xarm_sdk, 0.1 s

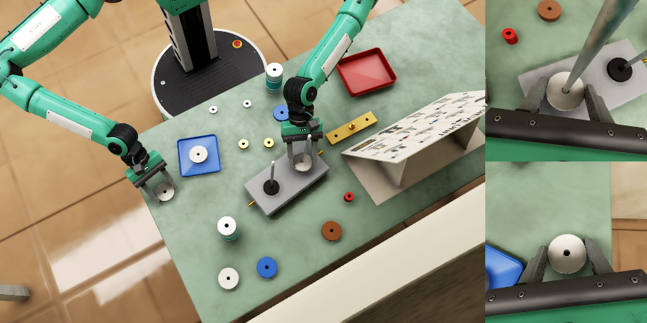R 600 -415 18, 66 12 -74, 18 -98 0, 56. L 748 -22 73, 61 -28 -74, -42 -91 0, 57. Base. Camera 1042 -342 1155, -33 15 -93, 51 86 -5
right.set_servo_cartesian([599.5, -415.4, 17.9, -179.9, -42.0, 10.4])
right.set_gripper_position(435)
left.set_servo_cartesian([748.0, -21.6, 72.9, -179.8, -42.3, -25.2])
left.set_gripper_position(438)
base.move(0.0, 0.0, 0.0)

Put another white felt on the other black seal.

right.set_servo_cartesian([599.6, -415.5, 17.7, -180.0, -42.1, 10.5])
right.set_gripper_position(362)
left.set_servo_cartesian([748.0, -21.3, 64.5, -179.8, -42.3, -25.2])
left.set_gripper_position(362)
